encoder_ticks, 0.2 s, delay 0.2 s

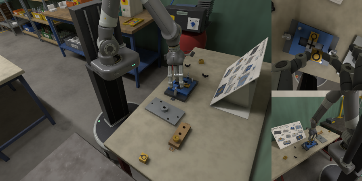R joints -70 13 -38 132 3 31 76, 428 236 113, 20 7 -98, 50 -86 4, 27, tips 0 -27 175, 30 95 176, 0 23 178, -30 94 176. Torso joints 711. Base. Camera 907 -425 725, -62 43 -66, 64 76 -10
1254,2194,1620,3549,2082,2396,2914,27,0,-27,175,30,95,176,0,23,178,-30,94,176,711,0,0,2048

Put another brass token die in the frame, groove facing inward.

1194,2234,1609,3565,2138,2354,2978,12,0,-9,168,30,95,175,0,-5,166,-30,94,176,710,0,0,2048
